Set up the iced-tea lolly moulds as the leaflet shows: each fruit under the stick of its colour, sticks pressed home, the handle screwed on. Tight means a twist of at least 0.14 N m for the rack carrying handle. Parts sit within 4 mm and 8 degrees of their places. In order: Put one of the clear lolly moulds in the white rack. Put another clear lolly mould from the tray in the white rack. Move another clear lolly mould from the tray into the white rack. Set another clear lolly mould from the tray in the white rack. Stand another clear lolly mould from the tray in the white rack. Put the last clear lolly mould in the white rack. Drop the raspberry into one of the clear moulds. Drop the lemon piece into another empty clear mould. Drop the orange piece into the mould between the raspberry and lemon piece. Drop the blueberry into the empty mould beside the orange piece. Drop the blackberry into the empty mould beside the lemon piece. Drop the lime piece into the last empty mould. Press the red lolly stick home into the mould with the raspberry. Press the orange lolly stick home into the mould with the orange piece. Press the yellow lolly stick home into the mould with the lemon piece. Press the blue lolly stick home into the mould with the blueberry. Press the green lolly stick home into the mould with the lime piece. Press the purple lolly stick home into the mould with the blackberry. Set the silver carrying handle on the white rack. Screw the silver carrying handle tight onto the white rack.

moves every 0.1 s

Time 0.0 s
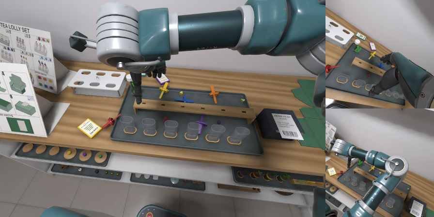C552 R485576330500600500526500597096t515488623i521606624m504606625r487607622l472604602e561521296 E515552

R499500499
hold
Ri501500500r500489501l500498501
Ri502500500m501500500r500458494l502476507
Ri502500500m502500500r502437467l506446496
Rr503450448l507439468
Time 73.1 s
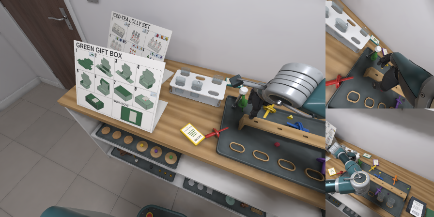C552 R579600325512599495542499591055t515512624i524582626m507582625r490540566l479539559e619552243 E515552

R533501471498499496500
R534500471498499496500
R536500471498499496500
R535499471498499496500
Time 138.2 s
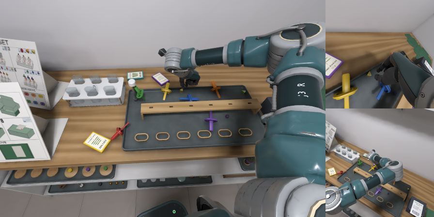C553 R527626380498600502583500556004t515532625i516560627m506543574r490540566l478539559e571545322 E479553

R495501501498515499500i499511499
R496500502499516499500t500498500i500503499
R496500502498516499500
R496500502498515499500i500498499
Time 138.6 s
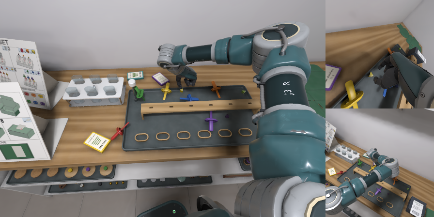C553 R525626381500600499594501533014t515526624i515568626m506544574r490540566l478539559e562547326 E479553

R497500501498515499500
R497500501498515499500
R497500501499515499500
R496501501499515499500
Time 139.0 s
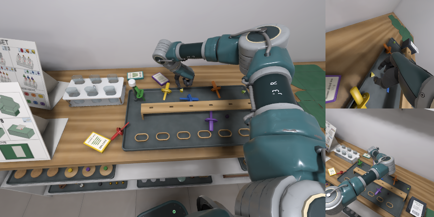C553 R524627382500600497599500515014t515526624i515567625m506544574r490540566l478539559e557549328 E479553

R497501501498515499500
R497500501498512500500
R498499500499509500500
R499501498
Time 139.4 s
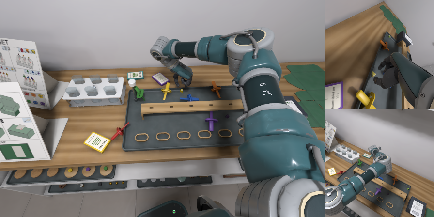C553 R523627383500600494600500497014t515526624i515567625m506544574r490540566l478539559e551551329 E479553

R499503498
R499505499
R499506500
R499507499
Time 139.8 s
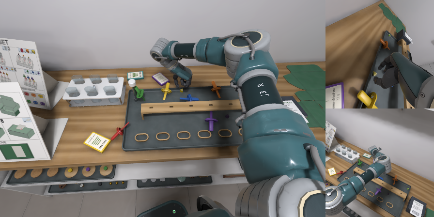C553 R523629383500600494600500496014t515526624i515567625m506544574r490540566l478539559e550552329 E479553

R500508498
R500508498
R500507498
R500506499
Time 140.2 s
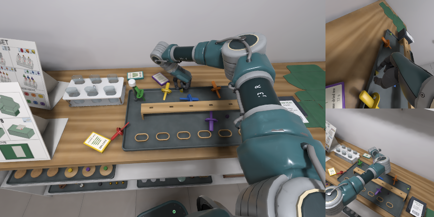C553 R523633383500600494600500496014t515526624i515567625m506544574r490540566l478539559e550554329 E479553

R500505498
R500504498
R500504498
hold
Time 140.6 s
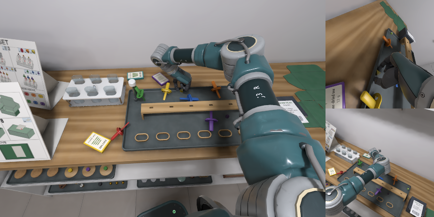C553 R523635382500600495600500496014t515526624i515567625m506544574r490540566l478539559e550555329 E479553

R499500499
hold
hold
Rt500502500i500498500
Rt500504500i500495500
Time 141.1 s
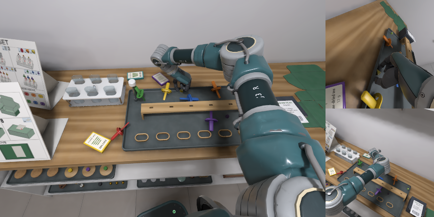C553 R523635383500600494600500496013t515527624i515566625m506544574r490540566l478539559e549555329 E479553

Rt500504500
Rt500504500i500495500
Rt500504500
Rt500502499i500497499
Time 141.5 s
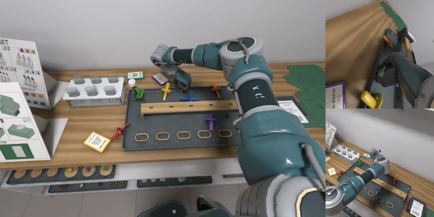C553 R523635383500600495600500496006t515532624i515561626m506543574r490540566l478539559e549555329 E479553

Rt500502499i500497499m500500498r500500498l501500499
Rt501502499l501500498
Rm500500497r500500498
Ri500498500r500500498l500500498
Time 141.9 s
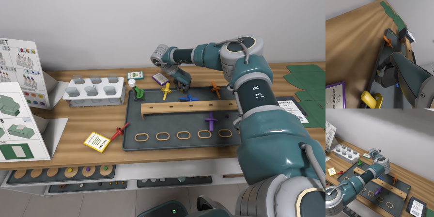C553 R523635383500600495600500496005t515532624i516560625m506544571r490540564l479539557e549555329 E479553

R499498497
R499498496
R499498494
R499498493
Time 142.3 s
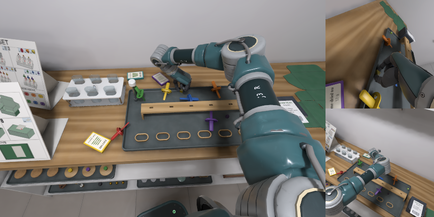C553 R523635381500600495600500496005t515532624i515560626m507544571r490540562l479539556e550555329 E479553

R498498492
R498498492e499497501
R498499492
R498499492
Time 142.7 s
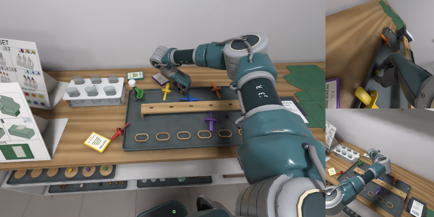C553 R522635379500600495600500496005t515532624i515560626m507544571r490540562l479539556e551554329 E479553

R498499493
hold
R499499498
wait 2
R499498498
R499497498
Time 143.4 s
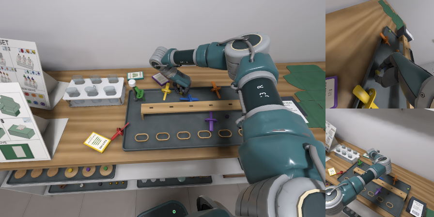C553 R522635377500600494600500496005t515532624i515560626m507544571r490540562l479539556e552554329 E479553

R499496498t499502500i500497499
R499496498
R499496498
R499496499
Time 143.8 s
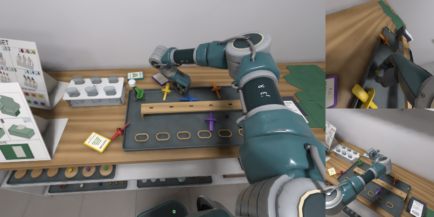C553 R522633377500600495600500496005t514531624i516560625m507544571r490540562l479539556e552553329 E479553

R499496499
R499496499
R499496499
R499496499
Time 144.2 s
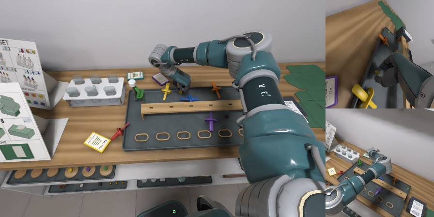C553 R521632377500600495600500496005t514531624i516560625m507544571r490540562l479539556e552552329 E479553

R499496498
R499497498
R499498498
hold
Rt501503499i500498499
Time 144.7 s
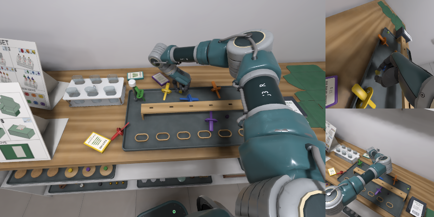C553 R521631377500600495600500496005t514531624i516560625m507544571r490540562l479539556e552552329 E479553

hold
hold
hold
hold
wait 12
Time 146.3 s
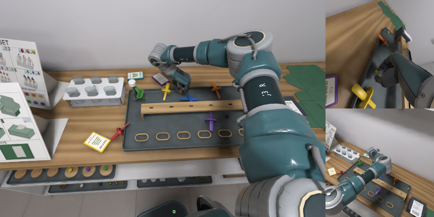C553 R521631377500600495600500496005t515532624i516560625m507544571r490540562l479539556e552552329 E479553

R497489498
R493478498
R489467498
R486463498500499500500
